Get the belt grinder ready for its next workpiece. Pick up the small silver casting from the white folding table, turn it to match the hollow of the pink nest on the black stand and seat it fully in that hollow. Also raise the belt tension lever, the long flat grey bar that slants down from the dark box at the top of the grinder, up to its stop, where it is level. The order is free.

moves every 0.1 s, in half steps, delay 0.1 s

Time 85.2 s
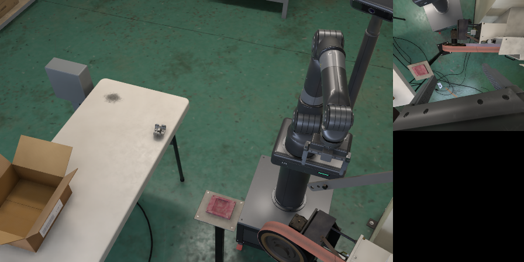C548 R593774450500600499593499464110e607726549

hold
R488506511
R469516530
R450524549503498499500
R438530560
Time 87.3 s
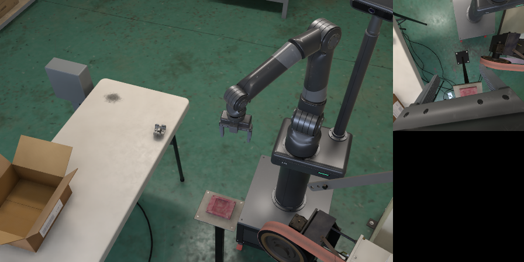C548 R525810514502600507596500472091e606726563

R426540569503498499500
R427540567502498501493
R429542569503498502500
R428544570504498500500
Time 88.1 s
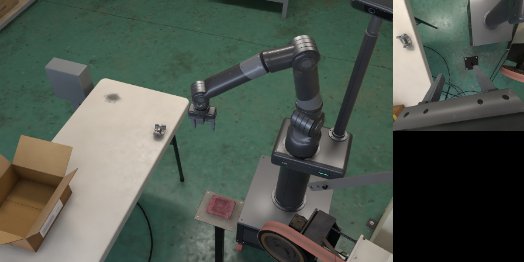C548 R495828542503599510597499475070e585730542

R428548566504498500500
R430548567
R431552565502498501500
R431552565502496501500
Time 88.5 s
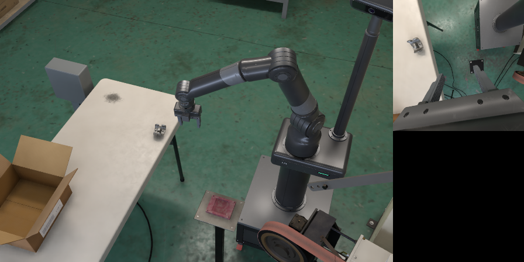C548 R477840559504599512597499477070e566737535

R429554564
R430554562502498501500e415554503
R433558562504498500500
R434560560
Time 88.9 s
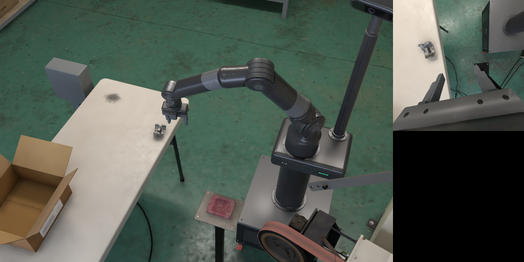C548 R464850571504599513598499478070e547748536

R434562560502498501500
R437564559502498501500
R438566558502498501500
R441564553502498501500
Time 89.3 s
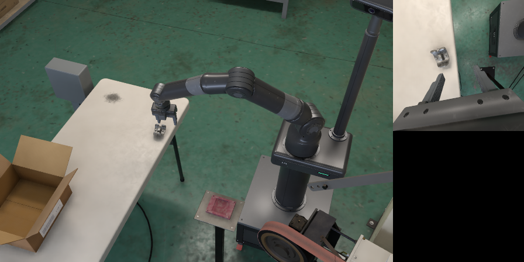C548 R448866586504599516598499480070e531762541

R447556547502498501500
R455548538502498501500
R470532526
hold
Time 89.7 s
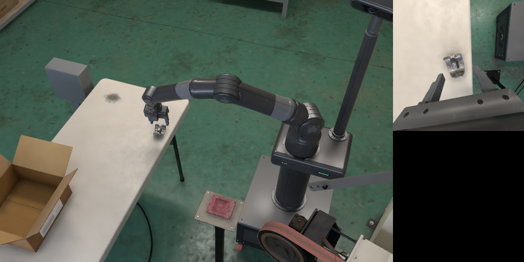C548 R438877596504598517598499482070e519776549

hold
hold
hold
hold
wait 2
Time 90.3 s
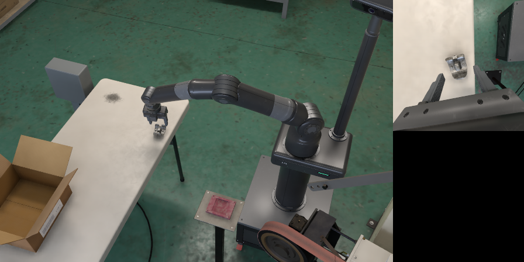C548 R437878597504599517598500482070e518778549

R496522500
R493546500500498500500
R495558504e482534498
R497550505
R500542504
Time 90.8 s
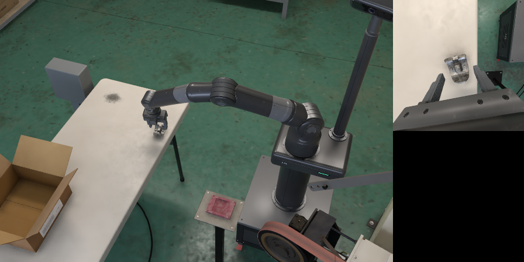C548 R436886597503599517598500482070e515783550

R501532503
R501518503
hold
hold
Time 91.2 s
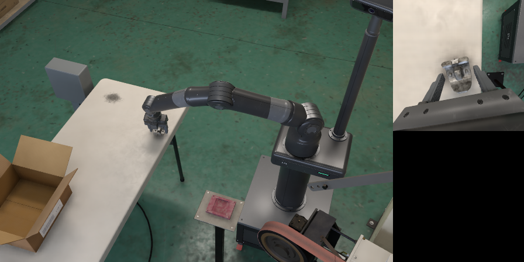C548 R436893598503599517598500482070e513787550

R500500500500500500460
R500500500500500500460
R500500500500500500460
hold
R500498500500500500460
R500498500500500500460
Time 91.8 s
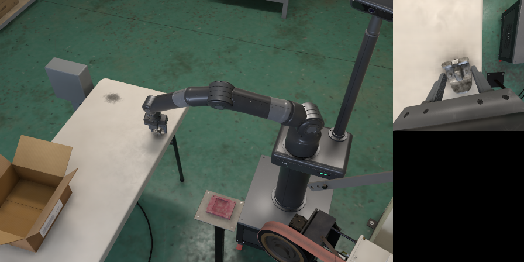C548 R436893598503599517598500482061e513787550

R500500500500500500460
R500500500500500500490
R500500500500500500490
R500500500500500500490
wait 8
R502500501
hold
hold
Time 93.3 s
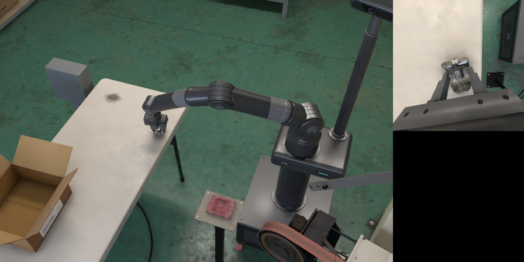C548 R436893598503599517598500482044e513786550

R500472500500502500500
R501442498500506500500
R506416487502512501500
R516408470500518500500
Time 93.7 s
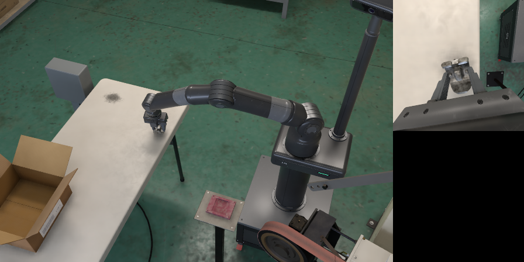C548 R436890598504599517598500481044e515783550

R526408448500522500500
R536418435500526500500
R542428422500530500500e546450439
R544434419501532498500e548456438
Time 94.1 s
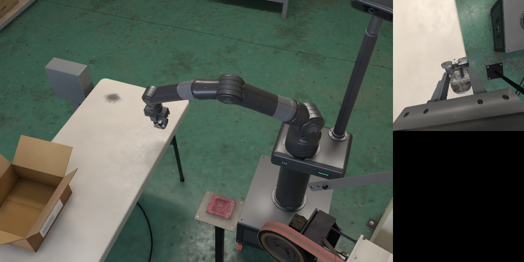C548 R441869588506599516594500465044e523771543

R545440413501532498500
R547442414500532500500
R546446411500532500500
R548448409500532500500
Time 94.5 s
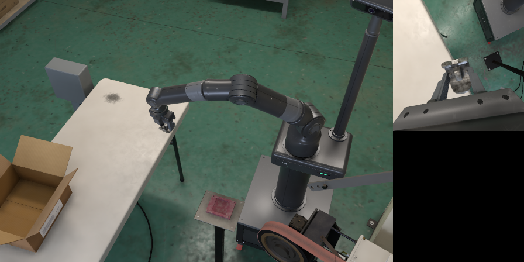C548 R450858572509599515584500446044e534761531

R549452408501532498500
R550454406500532500500
R550458406500534500500e556474460
R551462404500534500500e555478461
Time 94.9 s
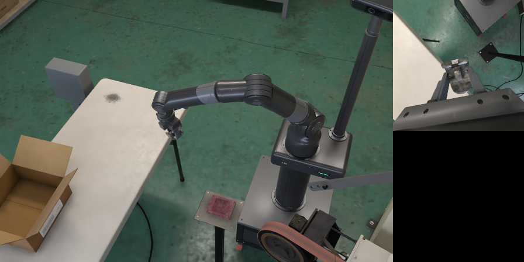C548 R462846550512599512567500426044e546753522

R552468403501534498500e555480466
R551470404500534500500e554480470
R552474403500534500500
R553476401498534499500
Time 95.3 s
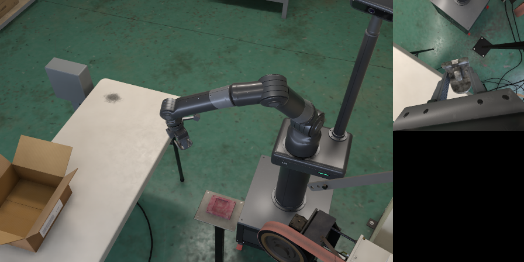C548 R473839530515599508546501411044e559749514

R550482402498534499500
R550486402500534500500
R553490401500532500500
R553492401500532500500
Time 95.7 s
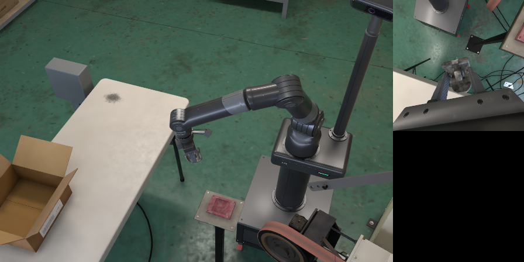C548 R485836508517599504521500402044e570745509

R551496400500534500500e542500470
R551500400500534500500e542504467
R550504402498534499500
R551508404498532499500
